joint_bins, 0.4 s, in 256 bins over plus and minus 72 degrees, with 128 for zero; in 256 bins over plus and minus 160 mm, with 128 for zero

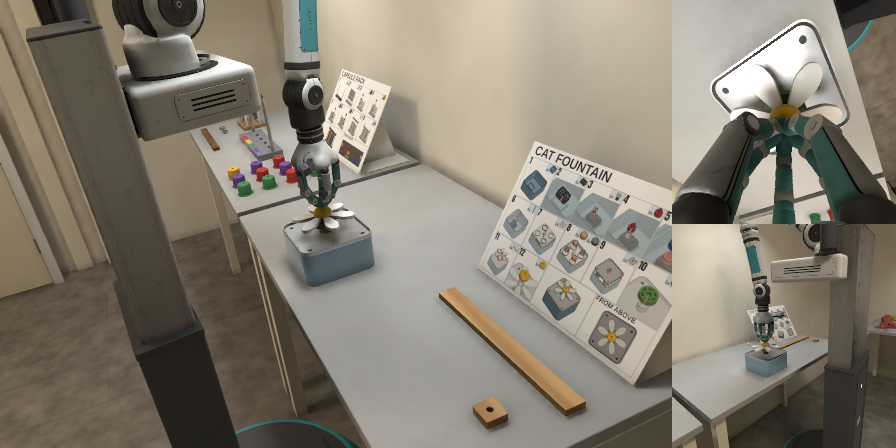R joints -18 52 137 0 -10 -72, 323 85 167, 0 0 -100, 0 100 0, 3, tips 0 -11 146, 8 -3 145, 6 7 145, -5 7 145, -8 -3 145. Torso joints 973. Base. Camera -122 -983 686, 36 82 -45, 87 -46 -14

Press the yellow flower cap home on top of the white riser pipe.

127 128 128 128 129 129 10 128 128 128 128 128 128 128 128 128 128 128 128 128 128 128 128 128 128 128
